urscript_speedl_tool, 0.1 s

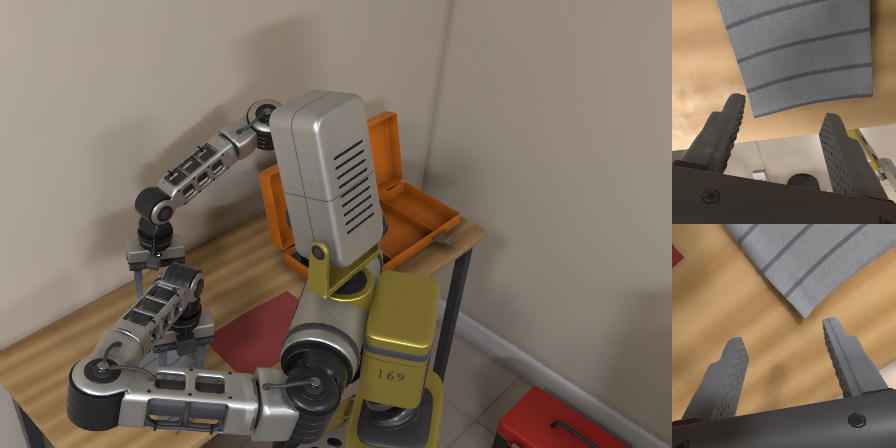R -316 1099 1164, -7 100 -7, -93 -9 -36, 56. L -228 1101 952, -6 100 -6, 93 8 36, 56. Base. Camera 1208, 4 61 79, 100 -6 0

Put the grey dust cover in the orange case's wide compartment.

speedl(in_tool([0.052, -0.042, -0.015, 0.14, -0.05, 0.66]), a=5) # right
rq_move(124) # right
speedl(in_tool([-0.004, -0.109, -0.012, -0.10, 0.11, 0.65]), a=5) # left
rq_move(124) # left
set_base([0.000, 0.000, 0.00])
